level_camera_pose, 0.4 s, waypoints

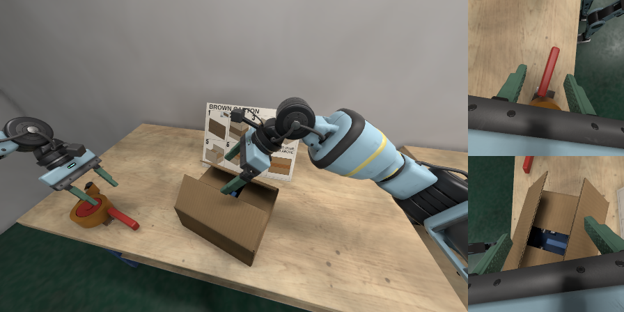R -16 307 286, -65 76 2, 3 1 100, 110. L -391 390 279, 44 89 -13, -34 3 -94, 57. Base. Head 0 41. Camera 1330, 0 66 75, 100 0 0
R496577322435576502503501600110 L402597320544589487466503406057 B500500500 E500500

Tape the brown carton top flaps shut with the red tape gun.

L395602321546586479457501410057
